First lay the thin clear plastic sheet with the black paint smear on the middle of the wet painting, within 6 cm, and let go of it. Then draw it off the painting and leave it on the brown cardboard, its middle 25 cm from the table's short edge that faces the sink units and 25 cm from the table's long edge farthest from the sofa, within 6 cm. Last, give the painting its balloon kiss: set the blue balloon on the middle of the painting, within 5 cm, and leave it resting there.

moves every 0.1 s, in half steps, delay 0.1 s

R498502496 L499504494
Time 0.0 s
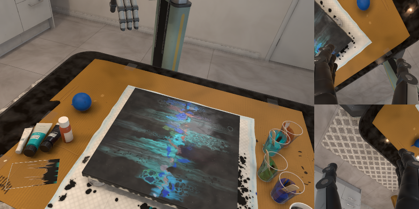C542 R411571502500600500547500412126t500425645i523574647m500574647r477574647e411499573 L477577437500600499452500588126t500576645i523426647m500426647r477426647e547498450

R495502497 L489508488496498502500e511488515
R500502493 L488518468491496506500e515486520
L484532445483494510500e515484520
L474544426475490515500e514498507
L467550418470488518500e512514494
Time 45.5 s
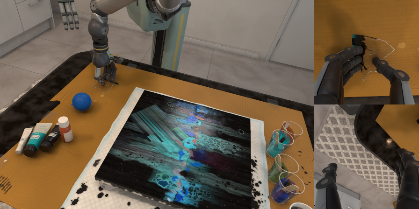C542 R411613502500600500547500412126t500425645i523574647m500574647r477574647e410540573 L458656453507600498458501409020t500521645i523483647m500482646r477481647e512544441

Lt500507501i500492501m500492501r500492501
Lt500524502i500476502m500476502r500476502
Lt500535500i500464500m500471502r500468501
Lt500532498i500471499m500470499r500473499
Lt500521498i500481498m500480498r500480498
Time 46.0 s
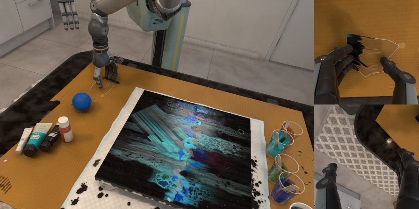C542 R411613502500600500547500412126t500425645i523574647m500574647r477574647e410540573 L458656453507600498458501409077t500549646i523452648m500454649r477452648e512544441

Lt500510499r500490498
Lr500496499
Lt500501500
hold
hold
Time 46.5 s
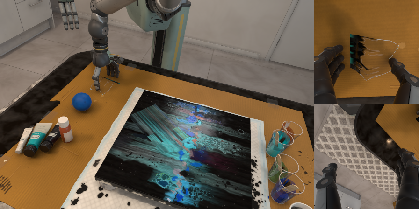C542 R411613502500600500547500412126t500425645i523574647m500574647r477574647e410540573 L458656453507600498458501409097t500558645i523443647m500443647r477443647e512544441

hold
hold
hold
hold
L498494499
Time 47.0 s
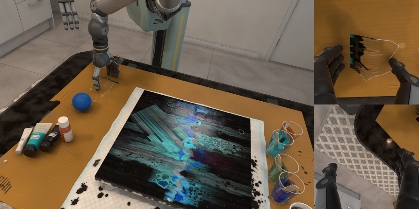C542 R411613502500600500547500412126t500425645i523574647m500574647r477574647e410540573 L458656453507600498458501409097t500558645i523443647m500443647r477443647e512544441

L498482499
L498468499
L499456497
L497450491
L490450479500500500500
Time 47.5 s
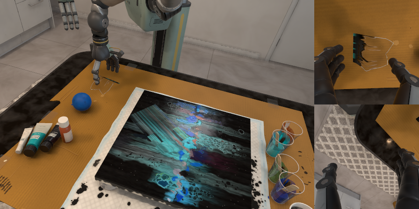C542 R411613502500600500547500412126t500425645i523574647m500574647r477574647e410540573 L458645453506600498458501409097t500558645i523443647m500443647r477443647e517540444

L481460453499496502500
L474474426502490504500
L468484412504488505500
L467488407502488504500
L466488408501490506500
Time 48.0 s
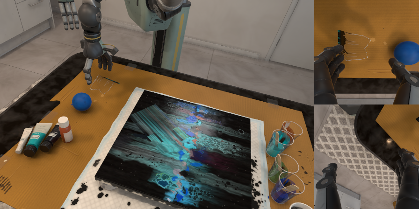C542 R411613502500600500547500412126t500425645i523574647m500574647r477574647e410540573 L452637436503600499464500407097t500558645i523443647m500443647r477443647e517539445

L468490410501490506500
L470498413501492503500e483512493
L473510420501496503500e479520488
L480518435e482512495
L484518453
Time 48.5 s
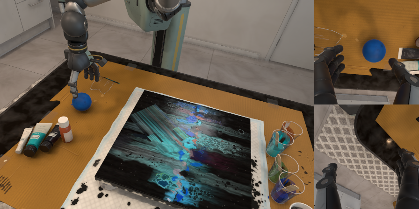C542 R411613502500600500547500412126t500425645i523574647m500574647r477574647e410540573 L444637414500600501470501404097t500558645i523443647m500443647r477443647e509543442

L491512474
hold
hold
hold
L497514498
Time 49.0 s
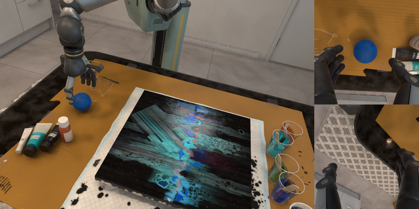C542 R411613502500600500547500412126t500425645i523574647m500574647r477574647e410540573 L443638409500600500470500405097t500558645i523443647m500443647r477443647e505545441

L497524498
L498536499
L500544500
L501548503
L501546503
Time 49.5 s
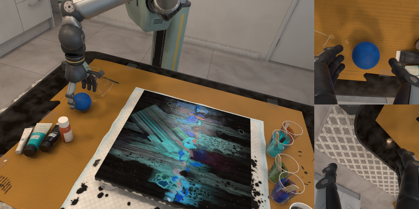C542 R411613502500600500547500412126t500425645i523574647m500574647r477574647e410540573 L443646410500600500470500404097t500558645i523443647m500443647r477443647e505548440

L499536502
L498526499499500502500
L498518499
hold
L499504497
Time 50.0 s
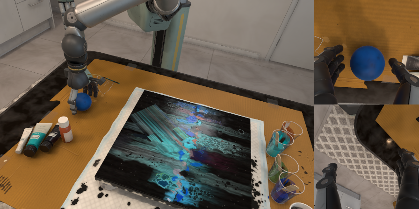C542 R411613502500600500547500412126t500425645i523574647m500574647r477574647e410540573 L443652411500600500470500404097t500558645i523443647m500443647r477443647e505552438

hold
Lt500498500i500501500m500501500r500502500
Lt500494500i500505500m500504500r500505500
Lt500491500i500508500m500508500r500508500
Lt500490500i500510500m500510500r500510500
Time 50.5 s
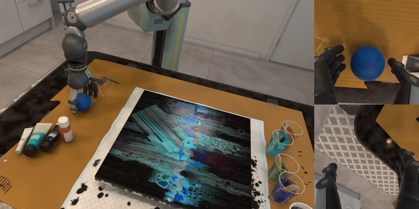C542 R411613502500600500547500412126t500425645i523574647m500574647r477574647e410540573 L443652411500600500470500404092t500555645i523446647m500446647r477446647e505552438

Lt500492500i500511500m500511500r500511500
Lt500494500i500511500m500511500r500511500
Lt500495500i500511500m500511500r500510500
Lt500494500i500505500m500505500r500505500
Lt500493500i500504500m500504500r500504500
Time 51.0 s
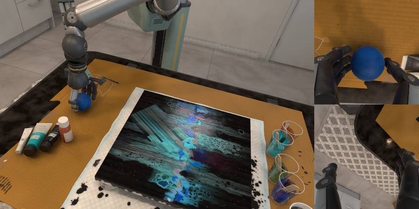C542 R411613502500600500547500412126t500425645i523574647m500574647r477574647e410540573 L443652411500600500470500404066t500546645i523462647m500461647r477462647e505552438

Lt500503500i500501500m500501500r500501500
Lt500498500i500505500m500505500r500504500
Lt500494499i500507499m500507499r500506499
Lt500491499m500507499r500507499
Lt500491499i500506499m500507499r500506499
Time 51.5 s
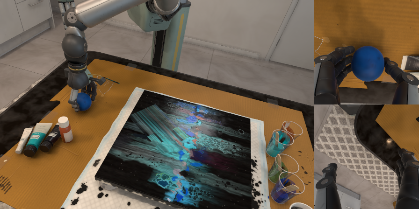C542 R411613502500600500547500412126t500425645i523574647m500574647r477574647e410540573 L443652411500600500470500404058t500541645i523468646m500466647r477467646e505552438

Lt500493499i500505500m500507500r500506500
Lt500496500
hold
Lt500498500i500502500
Lt500499500
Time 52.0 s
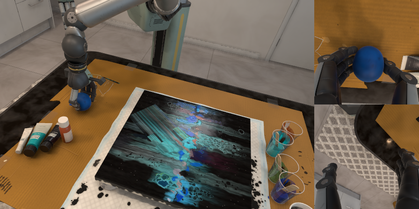C542 R411613502500600500547500412126t500425645i523574647m500574647r477574647e410540573 L443652411500600500470500404048t500537645i523473646m500471647r477473646e505552438

L505490493
L514472490
L526452484t500499500
L535434481
L539426479t500499500
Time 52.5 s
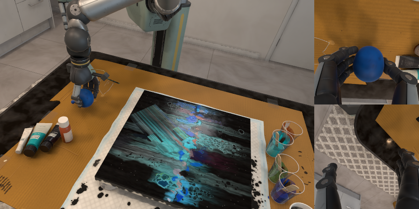C542 R411613502500600500547500412126t500425645i523574647m500574647r477574647e410540573 L448644408499600500470499404048t500537645i523474646m500471647r477473646e509549439

L542426478t500499500
L549434471i500500501
L557442464t500499500m500501500
L567462456501498498500
L579482450
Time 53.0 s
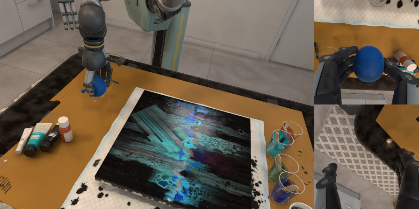C542 R411613502500600500547500412126t500425645i523574647m500574647r477574647e410540573 L462624401499600500470499404048t500538645i523474647m500471647r477473646e520540443

L585496444
L586502443e546484518
L586504443
L583504443
L583506443
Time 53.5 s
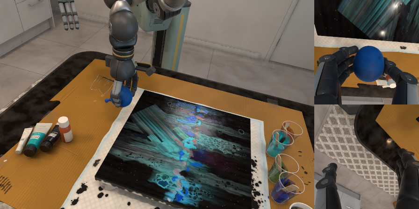C542 R411613502500600500547500412126t500425645i523574647m500574647r477574647e410540573 L489623385499600500471500404049t500538645i523474647m500471647r477473646e530541444

L583506443
L584504442
L584504442
L583506443
L584506442
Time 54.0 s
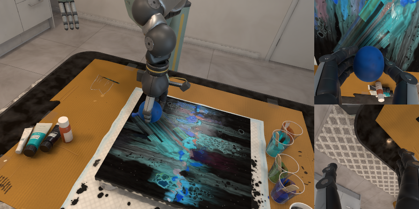C542 R411613502500600500547500412126t500425645i523574647m500574647r477574647e410540573 L512623371500600500471500404049t500538645i523474647m500471647r477473646e531544442

L583506441
L580508441m500502500
L561520455
L535532471
L518532481
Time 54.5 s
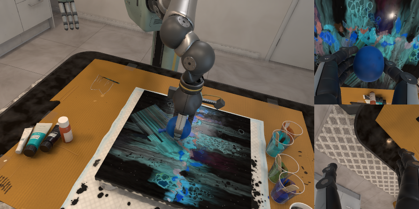C542 R411613502500600500547500412126t500425645i523574647m500574647r477574647e410540573 L531627359500600500471500404048t500538645i523474647m500472647r477473646e528553436

L507524486
L501516491
hold
hold
hold
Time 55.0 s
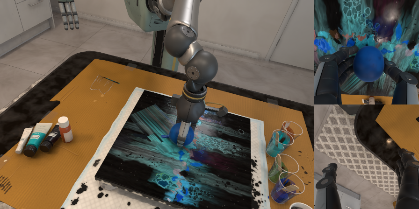C542 R411613502500600500547500412126t500425645i523574647m500574647r477574647e410540574 L532630358500600500471500404048t500538645i523474647m500472647r477473646e529555435

hold
hold
L497504491
hold
hold
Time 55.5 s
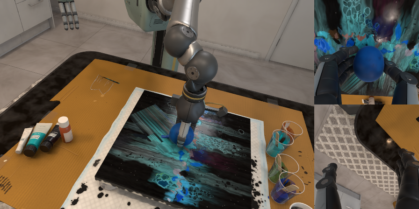C542 R411613502500600500547500412126t500425645i523574647m500574647r477574647e410540573 L532630358500600500471500404048t500538645i523474647m500472647r477473646e529555435

hold
Lt500501500i500499500m500499500r500499501
Lt500507501i500489501m500491501r500490502
Lt500515500i500477500m500479500r500478501
Lt500518499i500474499m500475499r500474499
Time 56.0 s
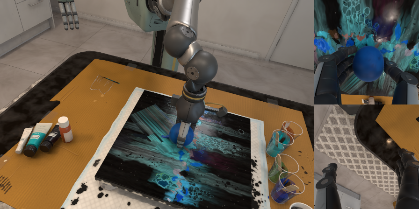C542 R411613502500600500547500412126t500425645i523574647m500574647r477574647e410540573 L532630358500600500471500404057t500541646i523468648m500467648r477468648e529555435

Li500481499
Lt500508500i500490499r500490499
hold
hold
hold
